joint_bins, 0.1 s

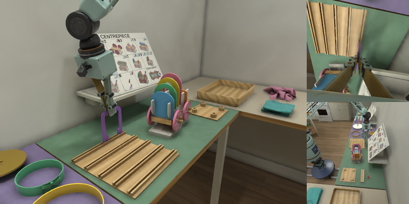R joints -19 54 79 -18 53 -61, 911 216 147, 1 -26 -97, 100 4 0, 4. Torso joints 192. Base. Camera 302 731 462, 57 -75 -34, -80 -61 0

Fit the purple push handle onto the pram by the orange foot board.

128 126 128 128 129 127 0 128 128 128 128
